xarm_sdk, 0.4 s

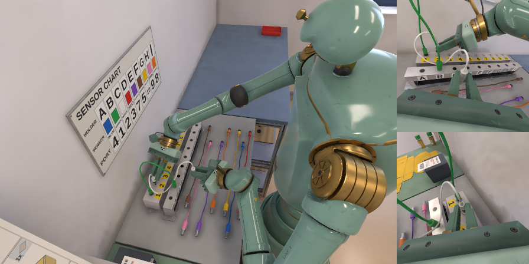R 577 118 97, 21 78 -59, 97 -26 0, 12. L 430 79 117, 85 -32 -42, -35 -94 0, 14. Base. Camera 269 549 836, 20 -67 -72, -97 -24 -5
right.set_servo_cartesian([576.9, 117.6, 96.8, -179.9, -53.8, 75.1])
right.set_gripper_position(96)
left.set_servo_cartesian([430.1, 78.8, 116.7, -179.7, -65.0, -20.8])
left.set_gripper_position(111)
base.move(0.0, 0.0, 0.0)

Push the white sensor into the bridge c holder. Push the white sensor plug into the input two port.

right.set_servo_cartesian([577.0, 117.0, 89.0, -179.6, -54.1, 74.4])
right.set_gripper_position(0)
left.set_servo_cartesian([430.1, 78.9, 116.7, -179.7, -65.0, -20.7])
left.set_gripper_position(2)
